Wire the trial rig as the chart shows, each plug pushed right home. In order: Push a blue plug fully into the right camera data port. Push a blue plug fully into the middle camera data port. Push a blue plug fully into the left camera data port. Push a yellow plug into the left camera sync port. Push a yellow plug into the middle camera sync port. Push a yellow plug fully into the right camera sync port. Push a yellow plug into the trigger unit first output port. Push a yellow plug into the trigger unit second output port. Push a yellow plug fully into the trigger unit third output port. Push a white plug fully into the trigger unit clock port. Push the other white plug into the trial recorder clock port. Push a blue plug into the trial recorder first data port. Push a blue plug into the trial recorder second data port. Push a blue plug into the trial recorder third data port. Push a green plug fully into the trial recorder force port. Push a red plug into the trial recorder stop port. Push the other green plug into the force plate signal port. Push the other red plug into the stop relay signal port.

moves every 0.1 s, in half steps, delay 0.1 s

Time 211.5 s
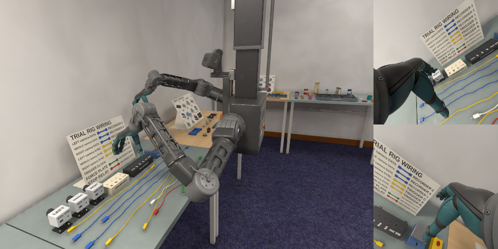C517 R423580599500600500408500538096t515488623i521606624m504606625r487607622e518555642 L431599483500600499592500461096t515512623i521394624m504394625r487393622e506609430

hold
Lm500502500
Li498500500m500519499r500511501
Li496500500m500544485r500542494
Li495500500m501555462r502563467
Lm502541456r503551448
Li498500500m502518469r503524456
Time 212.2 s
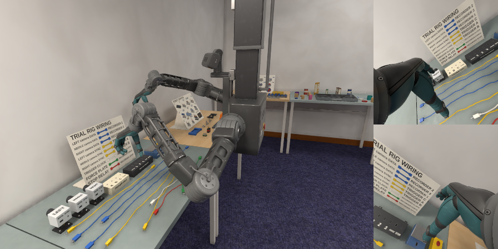C517 R423580599500600500408500538096t515488623i521606624m504606625r487607622e518555642 L431599483500600499592500461076t515512623i517395624m505447599r488449603e506609430

Lm501504487r501504478
Lm500501494r500501493
Lt500499500i500501500m500500495r500499496
R510500509 Lt500488501i500511501r500499497
R528500523 Lt500486501i500512501
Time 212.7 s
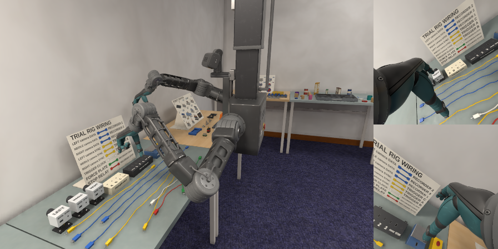C517 R423580599500600500408500538096t515488623i521606624m504606625r487607622e518555642 L431599483500600499592500461070t515511623i516396624m506456575r490460567e506609430

R549498538 Lt500485501i500515501
R565498550 Lt500487500i500514500
R577498559 Lt500487500i500513500
R583500566 Lt500487500i500512500
R587500569 Lt500488500i500512500
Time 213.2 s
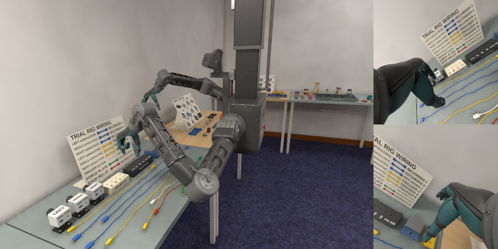C517 R437580610499600500408499538096t515488623i521606624m504606625r487607622e526556658 L431599483500600499592500461036t515488624i516419625m506456574r490460566e506609430

R589500569 Lt500490500i500510500
R589498568 Lt500493500i500505500
R587498567 Lt500498500i499503500
R587500567 Lt500501500i499500500
R587502569 Lt501492498i501510498m500500499r500500499
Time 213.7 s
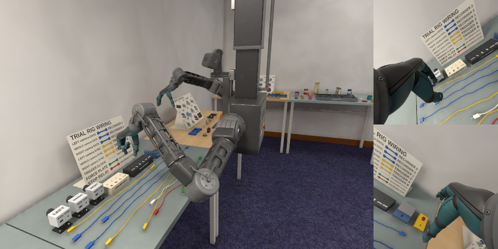C517 R459580628499600500408499538096t515488623i521606624m504606625r487607622e544558678 L431599483500600499592500461019t515477624i515430625m506456574r490460566e506609430

R587504569 Lt500498500i500502500m500500501
R587506569 Lt500490498i501509498m500500499r500500498
R589504568 Lt499503501i499496501m500500501r500500501
R589506568 Lr500500501
R587506567 Lt500505501
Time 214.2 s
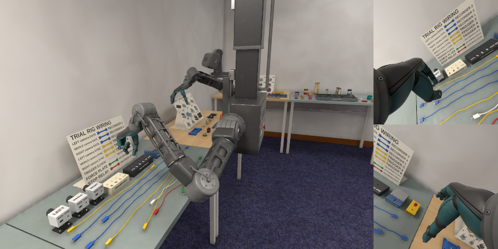C517 R482580645499600500408499538096t515488623i521606624m504606625r487607622e568565690 L431599483500600499592500461012t515472624i516435625m506456574r490460566e506609430

R587508569
R587508569
R585508567
R580506561
R572506555
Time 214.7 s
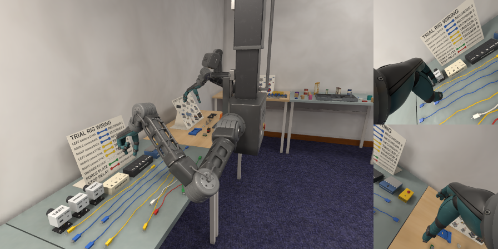C517 R504582663500600500408500538096t515488623i521606624m504606625r487607622e596573694 L431599483500600499592500461016t515475624i515432625m506456574r490460566e506609430

R559506546
R545504535
R528502523
hold
hold
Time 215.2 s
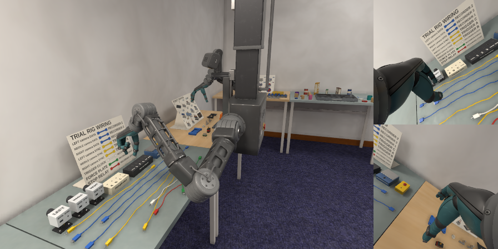C517 R515583672500600500408500538096t515488623i521606624m504606625r487607622e613579691 L431599483500600499592500461016t515475624i515432625m506456574r490460566e506609430

hold
R500500500
hold
R500494500e500494500 L500494500e500494500
R500484500e500484500 L500484500e500484500
R500472500e500472500 L500472500e500472500
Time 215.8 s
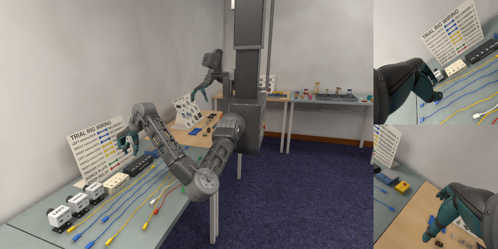C517 R515583672500600500408500538096t515488623i521606624m504606625r487607622e613579691 L431599483500600499592499461016t515475624i515432625m506456574r490460566e506609430

R500464500e502462500 L500464500e500464500
R500454500e500456500 L500454500e500454500
R500446500e496452501 L500446500e498446500
R500444500e496452501 L500444500e496446499
R500450500e498452502 L500448500e498450500
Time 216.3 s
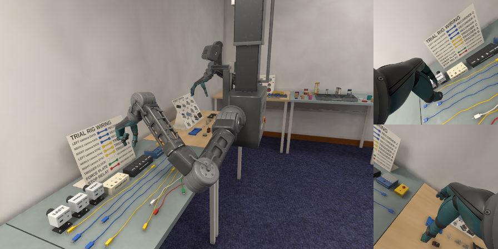C517 R515571672500600500408500538096t515488623i521606624m504606625r487607622e613569691 L431587483500600499592499461016t515475624i515432625m506456574r490460566e506599430

R500454500e500454500 L500454500e500454500
R500456500e500454500 L500456500e500456500
R500454500e500454500 L500456500e500454500
R500454500e500454500 L500454500e500454500
R500454500e500454500 L500452500e500452500
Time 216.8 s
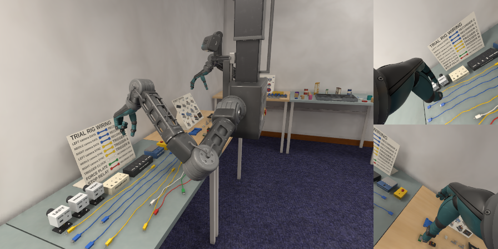C517 R515559672500600500408500538096t515488623i521606624m504606625r487607622e612557691 L431576483500600499592499461016t515475624i515432625m506456574r490460566e506587430

R500454500e500454500 L500452500e500452500
R500452500e500454500 L500452500e500452500
R500454500e500454500 L500454500e500454500
R500454500e500454500 L500454500e500456500
R500456500e500454500 L500456500e500456500
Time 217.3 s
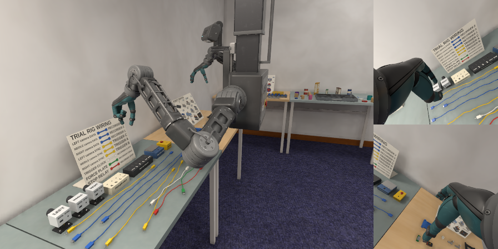C517 R515548672500600500408500538096t515488623i521606624m504606625r487607622e612546692 L431563483500600499592499461016t515475624i515432625m506456574r490460566e505574430

R500456500e502454500 L500458500e500458500
R500458500e502454500 L500458500e500456500
R500454500e500454500 L500456500e500454500
R500456500e500456500 L500454500e500454500
R500456500e500456500 L500454500e500456500
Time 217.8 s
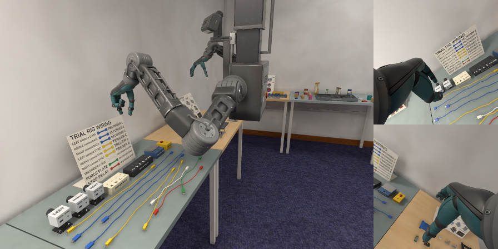C517 R515536672500600500408500538096t515488623i521606624m504606625r487607622e612534691 L431552483500600499592499461016t515475624i515432625m506456574r490460566e506563430

R500460500e502456498 L500460500e500460500
R500466500e506458499 L500468500e503466503
R500478500e506472499 L500480500e503478503
L500490500
hold
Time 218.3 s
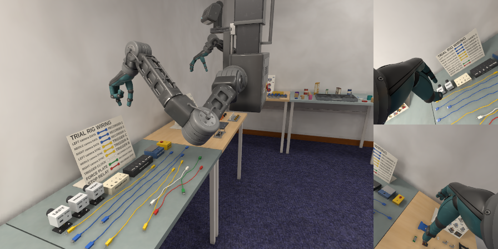C517 R515528672500600500408500538096t515488623i521606624m504606625r487607622e613524691 L431544483500600499592500461016t515475624i515432625m506456574r490460566e506554430

hold
hold
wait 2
B505500500
B513500500
R498498502 B524500500
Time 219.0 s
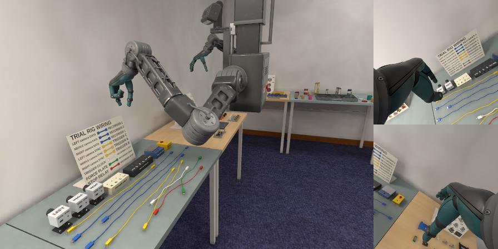C517 R515528672500600500408500538096t515488623i521606624m504606625r487607622e613524691 L431544483500600499592499461016t515475624i515432625m506456574r490460566e505554430

B535500500
B546499500
B554499500
B561500500
B566500500
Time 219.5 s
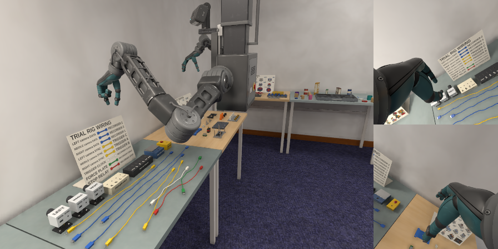C517 R498528680500600500408500538096t515488623i521606624m504606625r487607622e596524699 L414544490500600499592500461016t515475624i515432625m506456574r490460566e488554438

B570499499
B572499499
B573500500
B571500500
B568499500
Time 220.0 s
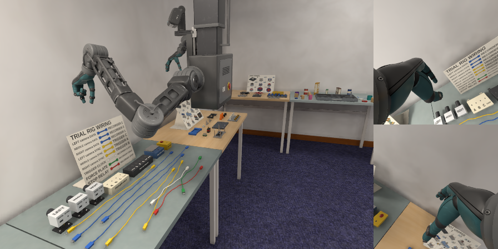C517 R466528694500600500408500539096t515488623i521606624m504606625r487607622e563524713 L381544504500600499592500460016t515475624i515432625m506456574r490460566e456554451

B564499500
B558500500
B550500500
B541499500
B532500500
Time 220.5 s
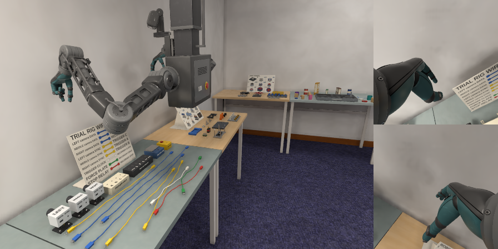C517 R437528706500600500408500539096t515488623i521606624m504606625r487607622e535524725 L352544517500600499592500460016t515475624i515432625m506456574r490460566e427554464

B521500499
B510500500
B502500502
B499500505
B500500509
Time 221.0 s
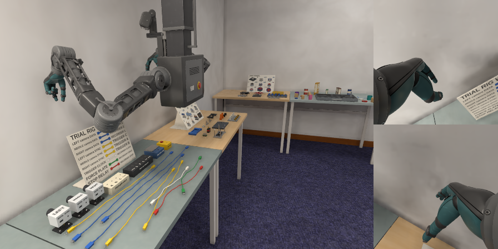C517 R428528710500600500408500538096t515488623i521606624m504606625r487607622e526524729 L343544521500600499592499461016t515475624i515432625m506456574r490460566e418554468

B500500513
B501500516
B500500516
B501500515
B500500513
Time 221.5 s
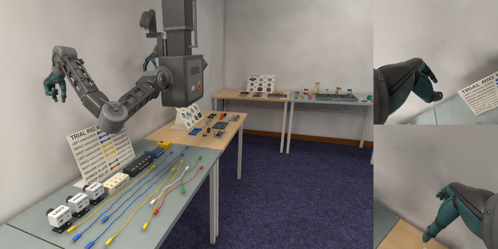C517 R423528707500600500406500534096t515488623i521606624m504606625r487607622e520524731 L347544514500600499594500465016t515475624i515432625m506456574r490460566e424554465

B500500510
hold
B500500502
B500500501
B500500503
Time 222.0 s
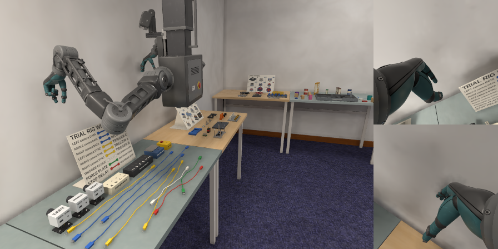C517 R420528705500600500405500532096t515488623i521606624m504606625r487607622e516524731 L349544510500600499595500467016t515475624i515432625m506456574r490460566e428554463

B500500505
B500500507
B500500508
B500500508
B500500508
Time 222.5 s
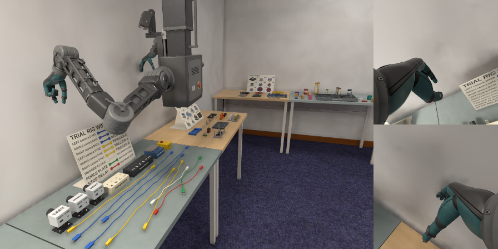C517 R417528704500600500405500530096t515488623i521606624m504606625r487607622e513524732 L350544508500600499595500469016t515475624i515432625m506456574r490460566e430554462

B500500508
B500500508
B500500508
B500500507
B500500505
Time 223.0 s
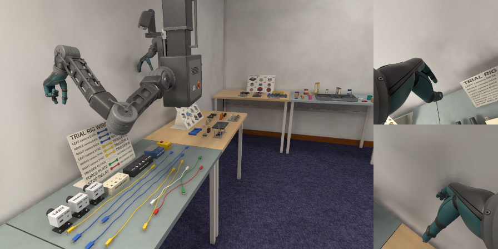C517 R414528702500600500404500527096t515488623i521606624m504606625r487607622e509524733 L353544504500600499596500472016t515475624i515432625m506456574r490460566e434554460

hold
hold
hold
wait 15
B496500500
B484502500
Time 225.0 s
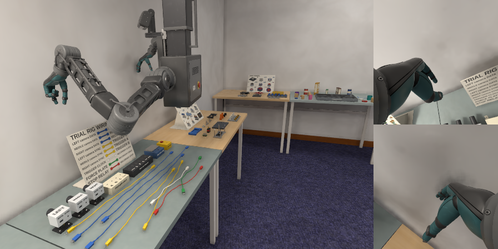C517 R413528701500600500404500526096t515488623i521606624m504606625r487607622e508524733 L354544503500600499596500473016t515475624i515432625m506456574r490460566e435554460

B467505500
B453507500
B447507499
B450507499
B461505500
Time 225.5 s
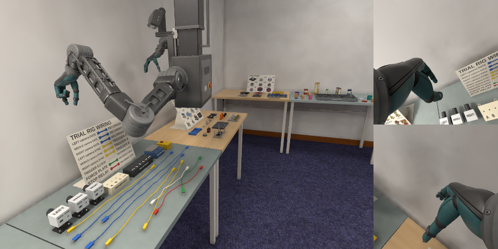C517 R432528694500600500404500526096t515488623i521606624m504606625r487607622e523524726 L372544495500600499596499473016t515475624i515432625m506456574r490460566e450554453

B478503500
B494501506
B501500520
B502499539
B501500555
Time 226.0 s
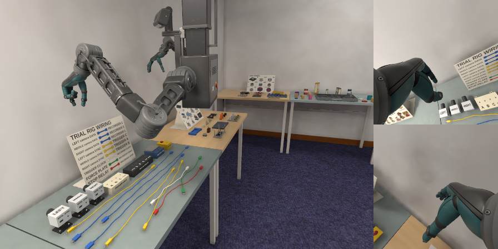C517 R435528688500600500403500523096t515488623i521606624m504606625r487607622e531524722 L382544488500600499597500476017t515475624i515432625m506456574r490460566e463554448

B500500563
B500500563
B499500553
B500500537
B500500517
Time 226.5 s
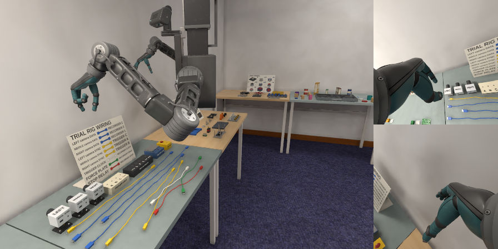C517 R415528671500600500400500503096t515488623i521606624m504606625r487607622e501524723 L403544463500600499600500496017t515475624i515432625m506456574r490460566e490554441

hold
hold
hold
hold
hold
L502518500502492502500i500499500
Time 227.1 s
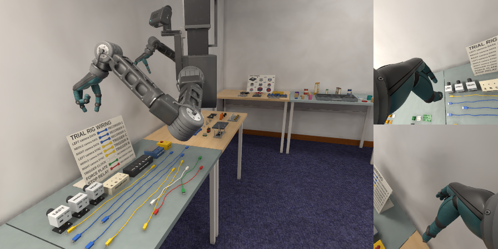C517 R413528669500600500400500502096t515488623i521606624m504606625r487607622e497524723 L404544462500600499600500497017t515475624i515432625m506456574r490460566e494554440

L504538501501484506500
L507558504502476509500
L507568504504470511500
L507578504504466511500
L509580504503464513500
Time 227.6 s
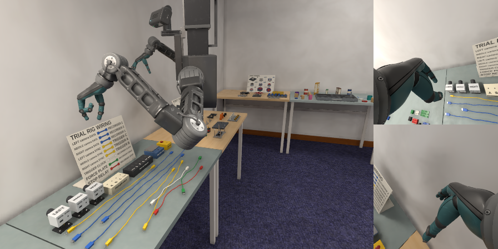C517 R413528669500600500400500502096t515488623i521606624m504606625r487607622e497524723 L405554462495600501599505512017t515476624i515431625m506456574r490460566e498566445

L509576504503464513500
L508572502503464513500
L507568504503464513500e546542539
L507564504503462513500
L507560504503462513500
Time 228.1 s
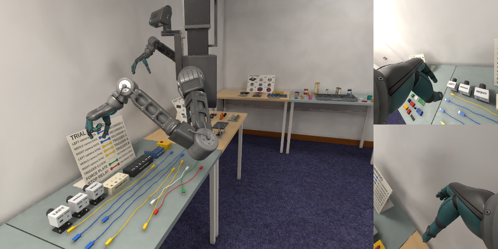C517 R413528669500600500400500502096t515488623i521606624m504606625r487607622e497524723 L407573464483599500589515543017t515476624i515431625m506456574r490460566e509581456

L505558503503464513500
L507558504503464513500
L507560504503464513500
L507560504503464513500
L507560504503464513500
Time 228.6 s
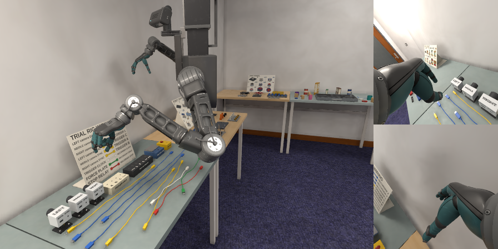C517 R413528669500600500400500502096t515488623i521606624m504606625r487607622e497524723 L408587464472596496568523569017t515476624i515431625m506456574r490460566e518590467

L507560504503462513500e518526547
L507560506503462513500
L507560506501464513500
L507560504503464513500
L507560504503462513500
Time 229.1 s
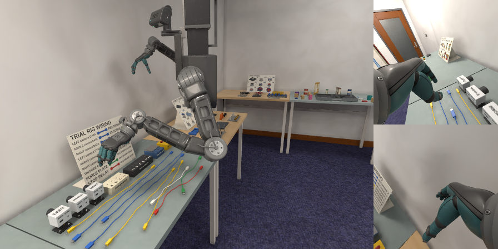C517 R413528669500600500400500502096t515488623i521606624m504606625r487607622e497524723 L410602465463592489540527588017t515476624i515431625m506456575r490460566e523597480

L505558505503462513500e498524555
L505558505503464513500e494522552
L505556503503464513500e492520554
L507554504503464513500e488520553
L505548507503462513500e482514535
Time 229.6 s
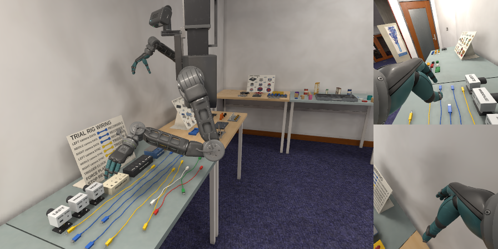C517 R413528669500600500400500502096t515488623i521606624m504606625r487607622e497524723 L411616466457588479506527596017t515476624i515431625m506456575r490460566e522604495

L505546505503462513500e478510516
L503542503503464513500e475508502
L503540503503464513500e472508504
L503536505503462513500e470510516
L503534505503462513500e467510517
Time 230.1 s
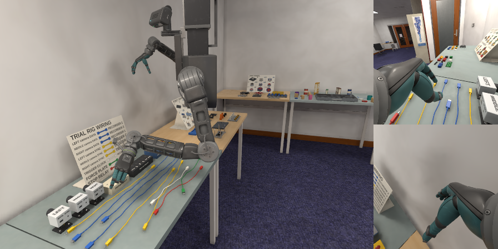C517 R413528669500600500400500502096t515488623i521606624m504606625r487607622e497524723 L412628467456583467473522594017t515476624i515431625m506456574r490460566e517606499

L503536507503464513500e466508513
L503534503503464513500e467508519
L503534503505464513500e466510533
L503536505505462513500e464510541
L501538504503462513500
